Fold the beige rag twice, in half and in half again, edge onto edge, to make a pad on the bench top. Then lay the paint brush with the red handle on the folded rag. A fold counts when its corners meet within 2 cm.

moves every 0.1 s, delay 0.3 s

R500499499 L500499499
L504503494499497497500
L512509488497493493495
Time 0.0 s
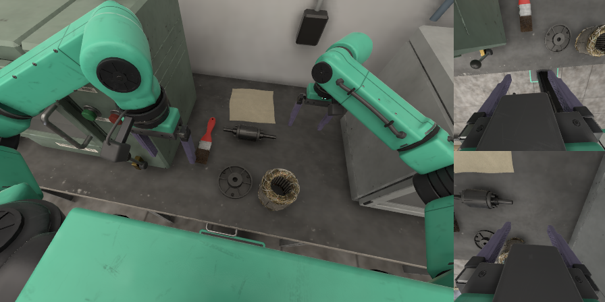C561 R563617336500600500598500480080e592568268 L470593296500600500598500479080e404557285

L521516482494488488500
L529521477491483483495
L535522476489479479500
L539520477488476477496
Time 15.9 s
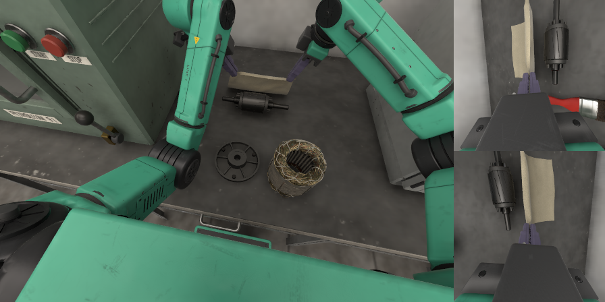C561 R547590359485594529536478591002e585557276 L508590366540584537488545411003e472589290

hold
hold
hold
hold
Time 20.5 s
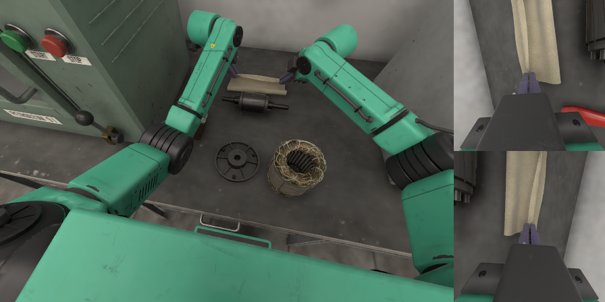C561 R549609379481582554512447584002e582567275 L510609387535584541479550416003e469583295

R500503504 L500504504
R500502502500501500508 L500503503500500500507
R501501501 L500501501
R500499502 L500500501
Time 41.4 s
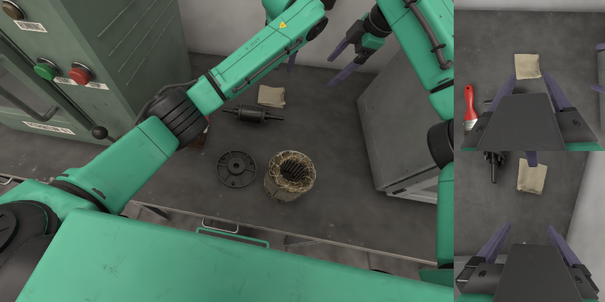C561 R578590364486596525516477596080e585550277 L540592370521590537597486481060e478565300

hold
hold
hold
hold
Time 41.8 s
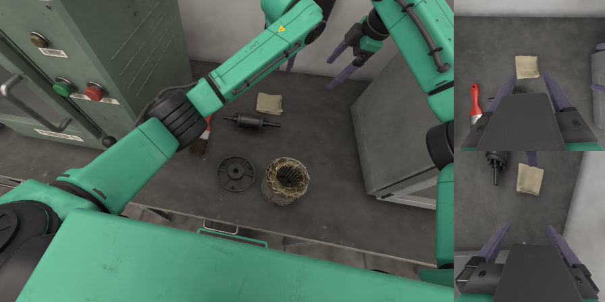C561 R578591364486596525516477596080e585551276 L540594370521590537597486481060e477567300

L494502491502500501500
R498500499501500499489 L488507481504500501505
R493506504503501498500 L482512471507500502500
R487514511506502497468 L477516462509500503503
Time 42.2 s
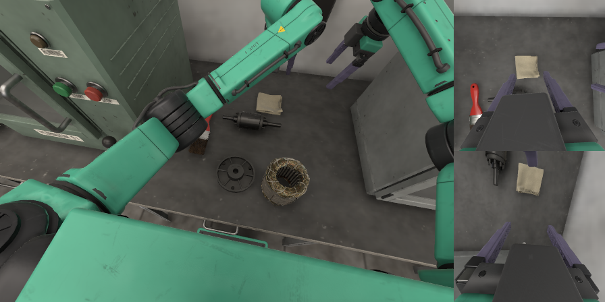C561 R578591364486596525516478596080e585551276 L540594370521591537597486481060e477567300

R481523517510502495500 L475518457509500503500
R477530522512503493478 L473520455509500503500
R474534526514504492500 L470521455509500503500e462531478
R473535527514504492484 L466521458509500503504
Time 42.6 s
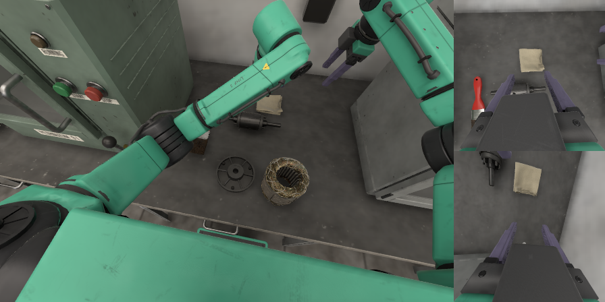C561 R576595367489595529517473595048e585554276 L533599359518587546597490480065e467582297

R474535525513503493500 L460520467506500503500
R476535521511502494496 L454519477503499503506
R479536517508501496500 L450518489500499503500
R483536512505501498495 L448516500497500502500
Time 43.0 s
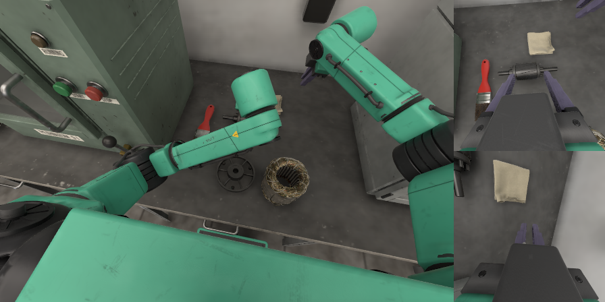C561 R566609378501589546517455587010e581562278 L520607341516580558598496478063e450596287

R488532507 L448514506496500502500e453488484
R493526503 L450514508495500502503
R498520500 L458518508494500502500
R500515499 L468522507493500502500
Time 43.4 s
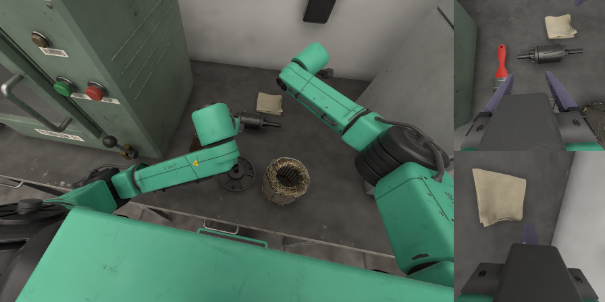C561 R557625386508583555516445582000e570570281 L500615336514579559598499479069e430599277

R501508499 L480521506494499502500
R501500499 L489517504496499501500
R501490498 L496509501498500501500
R501480496498500500500
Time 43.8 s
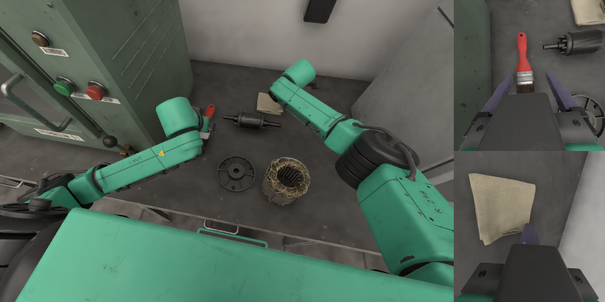C561 R556634387508583556516444581000e564573281 L482623340512584552598500478072e415593271

R498478482490500502500e512485502
R494482466482500504500
R492492456477500504500 L500499499
R492501455475500504500
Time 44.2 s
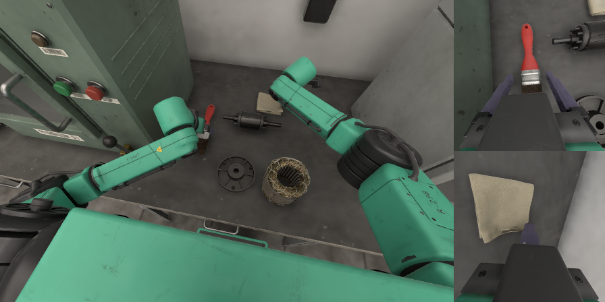C561 R556631387508583555516445582000e566572281 L479628341511587549598500479072e414592270

R494511469483500503500
R497518486492500502500
R499520495
R499516497
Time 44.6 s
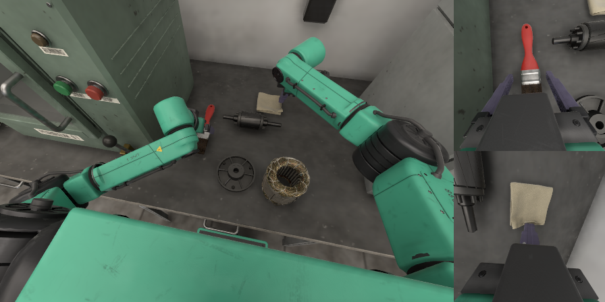C561 R553627372503596528519472594000e569567282 L479628341510587549598500479072e414592271

R501509498
R500501498
R500490498
R502479498500500500516
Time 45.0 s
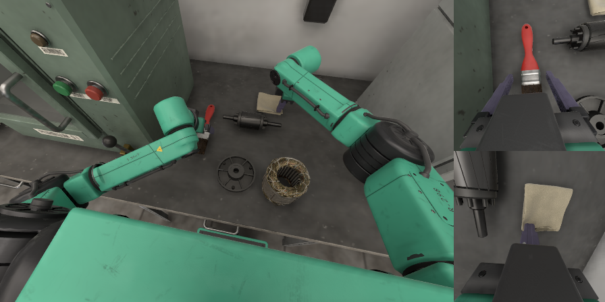C561 R552635368501598521519479596000e566569282 L479628341510587549598500479072e414592271

R510470497500499502500
R521467496501498503540
R533471494501498505529
R540476493501498506529
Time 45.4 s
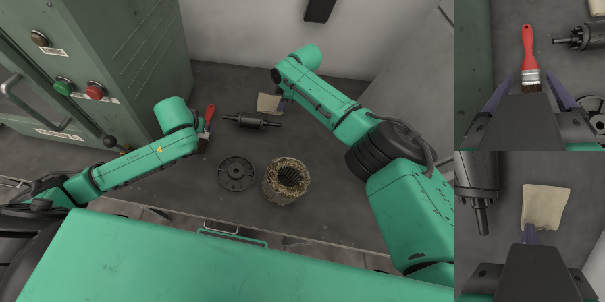C561 R552631368501598521519479596000e568568282 L479628341510587549598500479072e414592271

R541480494502497506500e525490489
R538482495502497505511
R529486495501498504500
R519490496501499503500
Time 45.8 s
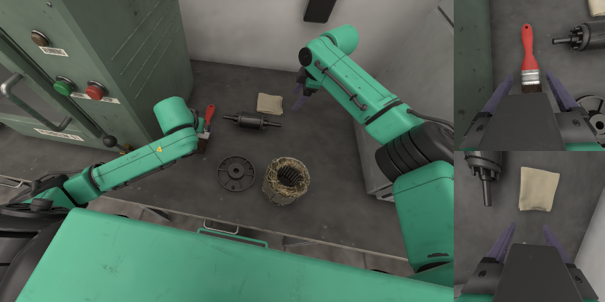C561 R564619366494597523518478596069e579564278 L479628341511587549598500479072e414592271

R509494497
hold
hold
hold
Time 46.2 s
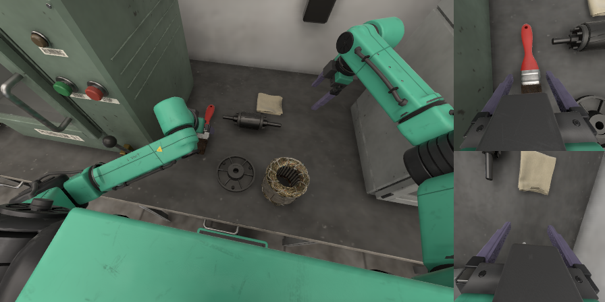C561 R577614365487596525516477596080e586562275 L479628341510587549598500479072e413592271

hold
hold
L501499499
hold
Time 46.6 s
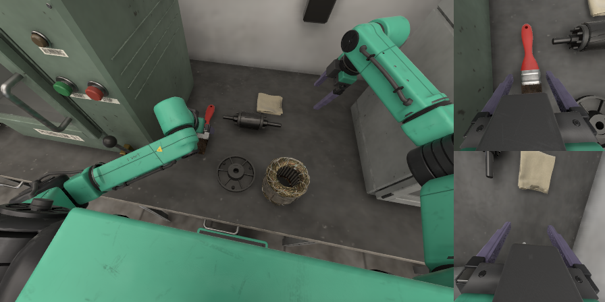C561 R578613364487596525516477596080e586561274 L479628341510587549598500479072e414592271

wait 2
L500507499502500499497
L500515499503499499505
L500517499
L500514499
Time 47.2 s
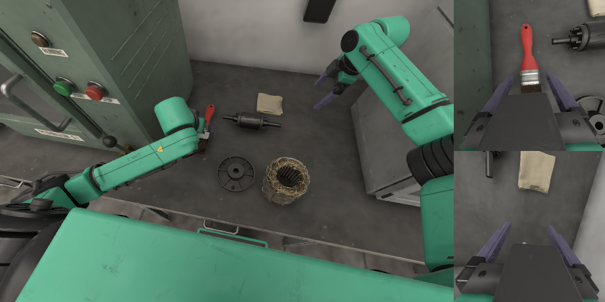C561 R578613364487596525516477596080e586561274 L479628341510587549598500479072e414592271

L500508499
hold
L500500499
L500499499501500500469
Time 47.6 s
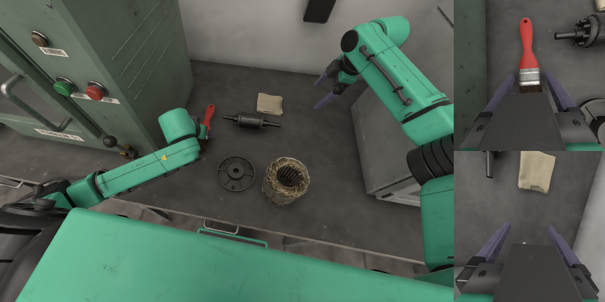C561 R578613364487596525516477596080e586561274 L479634341511585551598500480067e414594268

hold
hold
hold
hold
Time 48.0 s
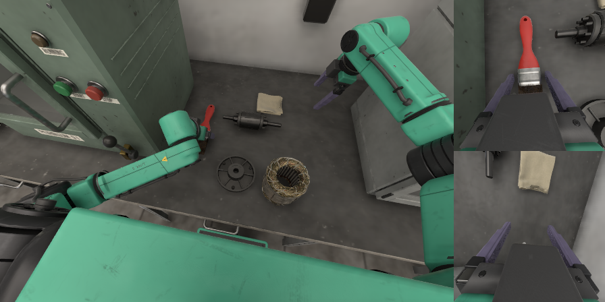C561 R578613364487596525516477596080e586561274 L479635341511585552598500480067e414594268

hold
hold
hold
L500488499
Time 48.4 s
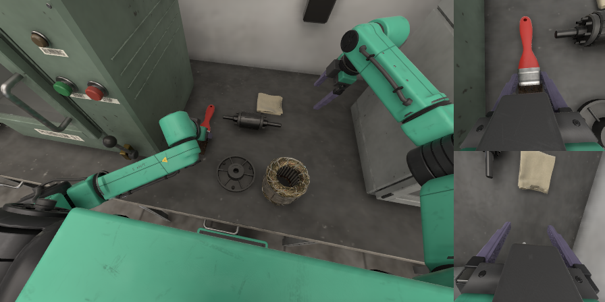C561 R578613364487596525516477596080e586561274 L479635341511585552598500480050e414594268

L504477499501500500500
L518472497506499500500
L534473495511498501500
L546477495512499503500
L551480497510500504500
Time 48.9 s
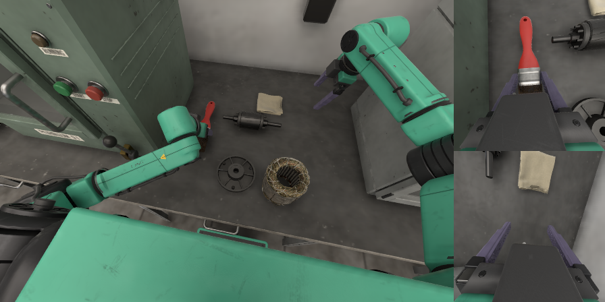C561 R578613364487596525516477596080e586561274 L481629341511584553598501480050e414593269

L552481501505502505500e552506528
L551481505498506506500
L548482513490511507500
R499499499 L544483521484515507500
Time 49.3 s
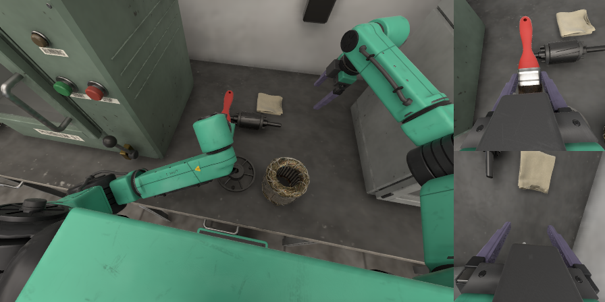C561 R578613365487596525516477596080e586561275 L501620340506576565598508482050e430600275

L538487531481519504500
L532492538480522499500
L527498543485524494500
L523504545491526491500
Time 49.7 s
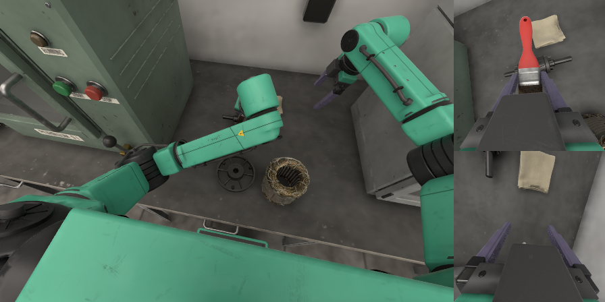C561 R578613365487596525516477596080e586561274 L521613347507586550592515463050e453595289

L517512543500528490500
L512517538508529490500
L507521528513527492500
L502522520515522495500
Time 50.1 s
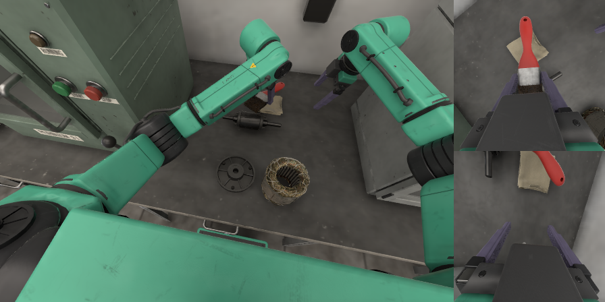C561 R578613364487596525516477596080e586561274 L533614365526593525572499430050e466579298

L499522511512514497500
L498518504507507498500
L497511501
hold
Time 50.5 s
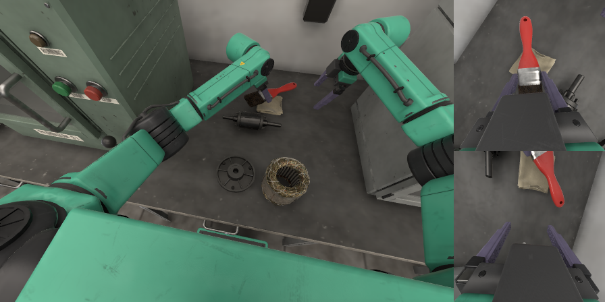C561 R578613364487596525516477596080e586561274 L537623376544586527542507410050e466577300

L498500499
hold
hold
hold
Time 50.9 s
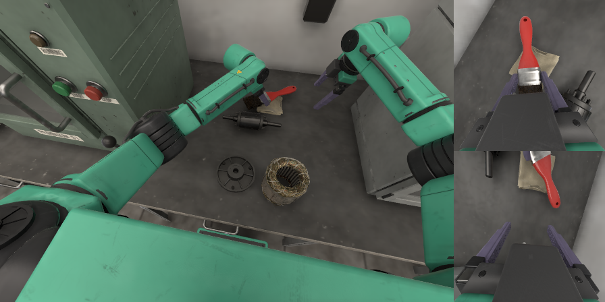C561 R578613364487596525516477596080e586561274 L537627377546584529539510408050e466579299

hold
L498499498
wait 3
L499505499
L499511499
L499512499
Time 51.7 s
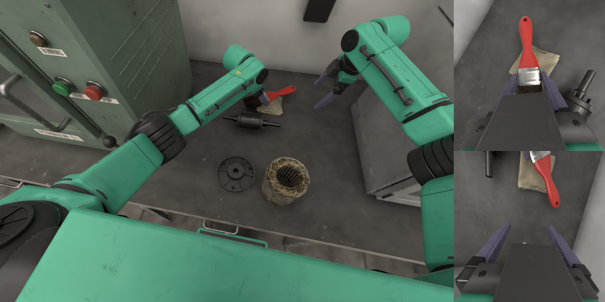C561 R578613364487596525516477596080e586561274 L537627377546584529539510408050e465579299

L499510499500501500515
L500506498500501500510
L500501498501500500500
hold
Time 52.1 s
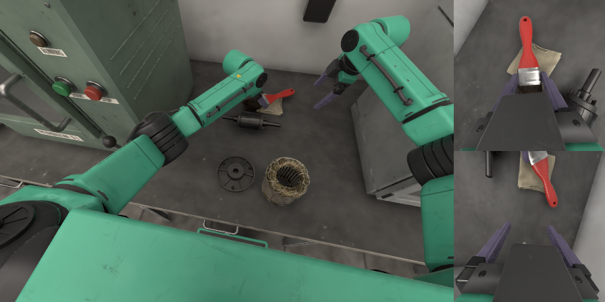C561 R578613364487596525516477596080e586561274 L537631377546584529539510408050e466580298

hold
hold
L499497499
L499488499
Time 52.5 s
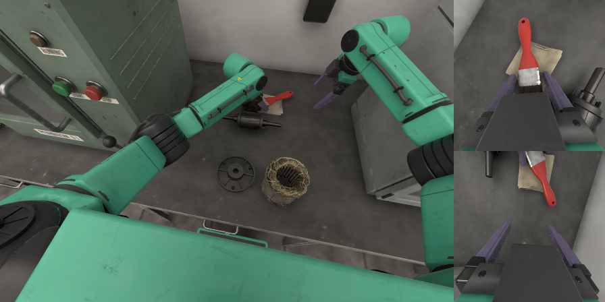C561 R578613364487596525516477596080e586561274 L537633377546584529538511408060e467580298

L499478498500499500504
L499469498499498501500
L499462497497495501504
L499458495494487502500
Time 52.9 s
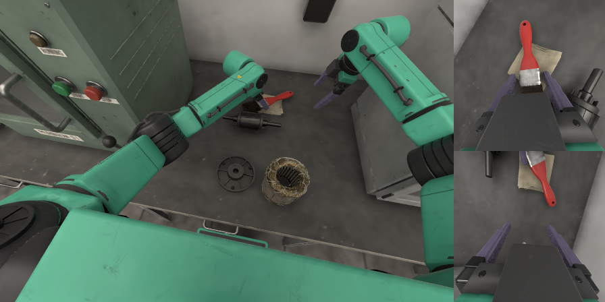C561 R578613364487596525516477596080e586561274 L537630377546584529539511408060e466580298

L499457493492480503506
L500459492491478504500
L500465492491479504500
L499474493492483503500
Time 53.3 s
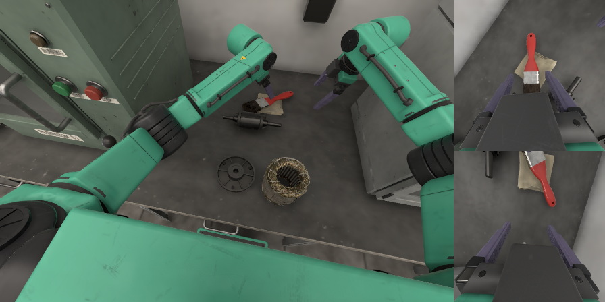C561 R578613364487596525516477596080e586561274 L537614376540587530551506414074e466576300

L499483494495489502500
L499491496497495502500
L498497498499498501505
hold
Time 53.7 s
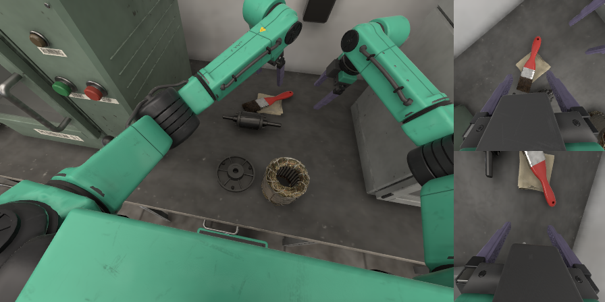C561 R578613364487596525516477596080e586561274 L537601373527592528572500431074e473567302

hold
L498499499500500500497
hold
hold
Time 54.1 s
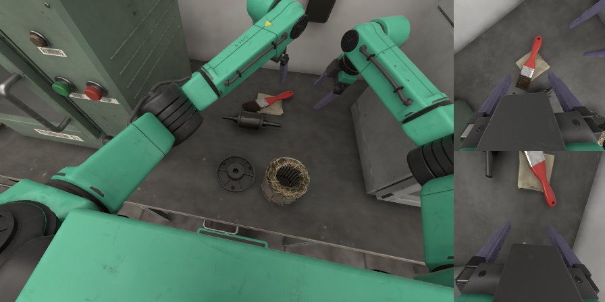C561 R578613364487596525516477596080e586561274 L537599373525593528574500433079e475564301

L499499498
hold
hold
hold
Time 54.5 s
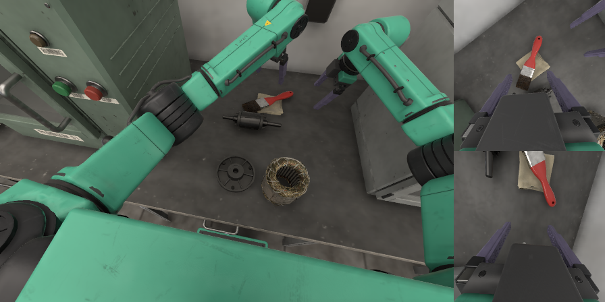C561 R578613364487596525516477596080e586561274 L537599373525593528575500433076e475564301

hold
hold
hold
hold
